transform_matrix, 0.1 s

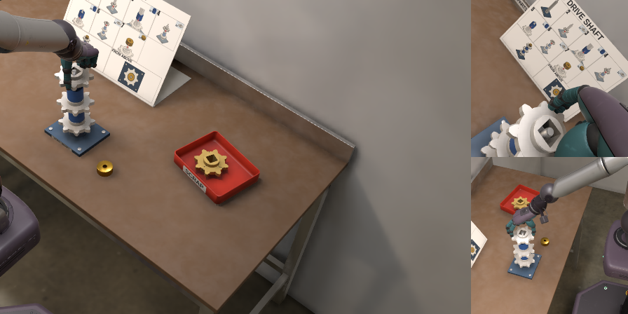R 507 135 223, -1 2 -100, 95 32 0, 75, tips 15 4 124, 24 91 126, 7 96 125, -10 43 56, -22 42 51. Camera -409 -765 1320, 63 28 -73, 54 -83 15
matrix: -0.325 0.946 -0.008 0.507 0.946 0.325 0.016 0.135 0.018 -0.003 -1.000 0.223; gripper: 0.075; thumb: 0.015 0.004 0.124; index: 0.024 0.091 0.126; middle: 0.007 0.096 0.125; ring: -0.010 0.043 0.056; little: -0.022 0.042 0.051

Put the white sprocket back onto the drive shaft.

matrix: -0.324 0.946 -0.009 0.506 0.946 0.324 0.015 0.135 0.017 -0.003 -1.000 0.216; gripper: 0.060; thumb: 0.016 0.025 0.124; index: 0.025 0.081 0.126; middle: 0.005 0.084 0.124; ring: -0.011 0.042 0.056
